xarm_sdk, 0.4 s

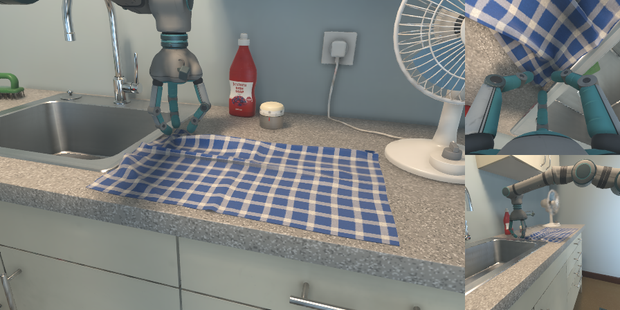R 762 46 935, 0 0 -100, -9 100 0, 42, tips 0 -31 179, 27 15 179, -27 15 179. Camera 11 -316 1202, 88 26 -39, 29 -96 1
arm.set_servo_cartesian([761.7, 46.4, 935.0, 179.9, -0.2, -174.9])
arm.set_gripper_position(194)
arm.move_thumb(0.0, -31.1, 178.5)
arm.move_index(26.9, 15.2, 178.6)
arm.move_middle(-26.6, 15.3, 178.8)

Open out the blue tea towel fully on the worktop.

arm.set_servo_cartesian([765.0, 47.0, 931.1, 179.8, 0.0, -174.9])
arm.move_thumb(0.0, -31.2, 178.5)
arm.move_index(26.5, 15.4, 178.8)
arm.move_middle(-26.7, 15.3, 178.7)
